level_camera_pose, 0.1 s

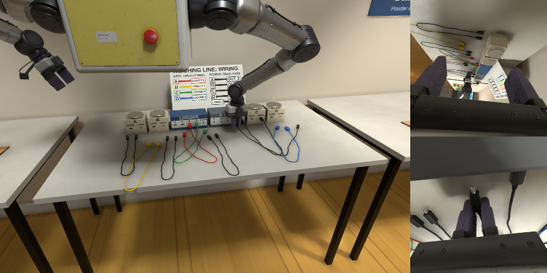R 145 488 1050, 0 100 0, 97 0 25, 12. L -575 240 940, 47 88 7, -15 0 99, 94. Base. Camera 1270, -1 47 88, 100 2 0
R536622512500600500597500525012 L356560485547588507485500599094 B500500500

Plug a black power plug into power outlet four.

R538622515500600500599500517000
